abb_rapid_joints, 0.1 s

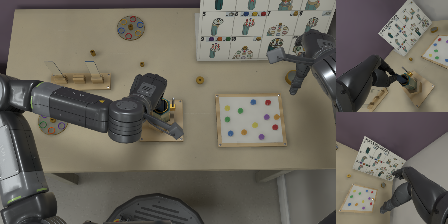R joints 111 40 -61 92 -107 104 -135, 530 -213 397, 0 0 -100, 100 0 0, 96, tips 15 -12 123, 21 106 124, 4 106 125, -13 107 122, -28 104 102. L joints 102 38 -76 130 61 -96 82, 431 82 240, 11 -2 -99, -99 10 -12, 0, tips 17 -41 124, 18 -52 126, 6 -45 63, -10 -43 56, -22 -42 51. Torso joints 233. Base. Camera 139 -16 1091, 30 7 -95, 25 -97 1
T_ROB_R: MoveAbsJ [110.7,40.5,-61.3,91.7,-106.5,104.1,-135.0], vmax, fine, tool0;
T_ROB_R: g_MoveTo 96.0;
T_ROB_R: Set_thumb [14.9,-12.0,123.1];
T_ROB_R: Set_index [21.1,105.7,124.2];
T_ROB_R: Set_middle [3.9,106.2,125.3];
T_ROB_R: Set_ring [-12.6,106.7,121.6];
T_ROB_R: Set_little [-28.2,104.4,102.2];
T_ROB_L: MoveAbsJ [102.1,37.9,-76.4,129.8,61.5,-95.7,81.9], vmax, fine, tool0;
T_ROB_L: g_MoveTo 0.0;
T_ROB_L: Set_thumb [17.0,-41.0,124.3];
T_ROB_L: Set_index [17.9,-52.4,126.0];
T_ROB_L: Set_middle [6.4,-44.8,62.5];
T_ROB_L: Set_ring [-10.1,-43.2,55.7];
T_ROB_L: Set_little [-22.1,-42.3,50.5];
Set_torso [232.6];
Set_base [0.0,0.0,0.0];

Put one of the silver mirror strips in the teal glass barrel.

T_ROB_L: MoveAbsJ [101.5,38.1,-76.8,130.2,60.7,-95.4,82.1], vmax, fine, tool0;
T_ROB_L: Set_thumb [20.8,-55.4,119.1];
T_ROB_L: Set_index [19.3,-37.4,120.1];
T_ROB_L: Set_ring [-10.2,-43.5,55.6];
T_ROB_L: Set_little [-21.7,-42.3,50.4];
